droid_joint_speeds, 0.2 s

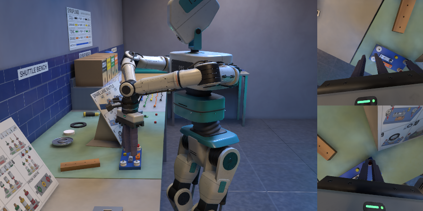R joints 101 -9 -117 70 -77 76 -39, 475 36 46, 8 -19 -98, -92 -40 0, 14. L joints 102 37 -110 84 -79 78 -128, 530 225 88, 0 0 -100, 14 -99 0, 34. Torso joints 386. Base. Camera 980 1285 565, -46 -85 -24, -88 48 -1

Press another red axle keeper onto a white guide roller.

[0.00, 0.00, 0.00, 0.00, 0.00, 0.00, 0.00, 0.82, 0.00, 0.00, 0.00, 0.00, 0.00, 0.00, 0.00, 0.73, 0.000, 0.000, 0.000, 0.00]
